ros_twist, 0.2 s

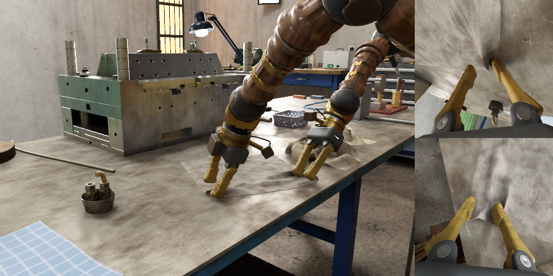R 383 205 25, 16 61 -78, 88 -44 -17, 35. L 486 423 26, 40 3 -92, -83 43 -35, 34. Camera -13 969 315, 67 -70 -24, -72 -69 0

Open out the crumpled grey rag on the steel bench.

right_twist: {linear: {x: 0.007, y: -0.007, z: 0.083}, angular: {x: 0.00, y: 0.00, z: 0.00}}
right_gripper: {position: 0.035}
left_twist: {linear: {x: -0.019, y: 0.006, z: 0.084}, angular: {x: 0.00, y: 0.02, z: -0.01}}
left_gripper: {position: 0.035}
